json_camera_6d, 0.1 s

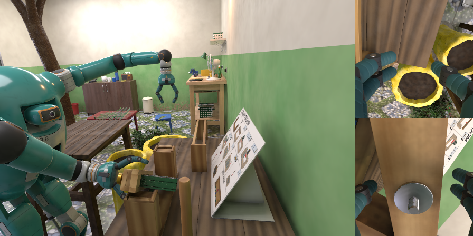R -124 209 710, 99 11 -4, 12 -96 26, 100, tips 0 -59 145, 12 58 146, -12 58 146. L -52 -97 1143, 6 96 28, -100 6 0, 46, tips 0 32 145, 12 -31 146, -12 -31 146. Base. Camera 504, -6 -96 -28
{"right": {"position": [-0.124, 0.209, 0.710], "rotation": [0.006, 0.263, 0.965, 0.120, -0.958, 0.260], "gripper": 0.100, "thumb": [0.000, -0.059, 0.145], "index": [0.012, 0.058, 0.146], "middle": [-0.012, 0.058, 0.146]}, "left": {"position": [-0.052, -0.097, 1.143], "rotation": [0.017, 0.278, -0.960, -0.998, 0.062, 0.001], "gripper": 0.046, "thumb": [0.000, 0.032, 0.145], "index": [0.012, -0.031, 0.146], "middle": [-0.012, -0.031, 0.146]}, "base": [0.000, 0.000, 0.000]}

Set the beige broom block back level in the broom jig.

{"right": {"position": [-0.120, 0.210, 0.709], "rotation": [0.003, 0.262, 0.965, 0.121, -0.958, 0.260], "gripper": 0.100, "thumb": [0.000, -0.059, 0.146], "index": [0.012, 0.057, 0.147], "middle": [-0.012, 0.058, 0.146]}, "left": {"position": [-0.052, -0.097, 1.143], "rotation": [0.017, 0.278, -0.960, -0.998, 0.062, 0.000], "gripper": 0.046, "thumb": [0.000, 0.032, 0.145], "index": [0.012, -0.032, 0.146], "middle": [-0.012, -0.031, 0.146]}, "base": [0.000, 0.000, 0.000]}
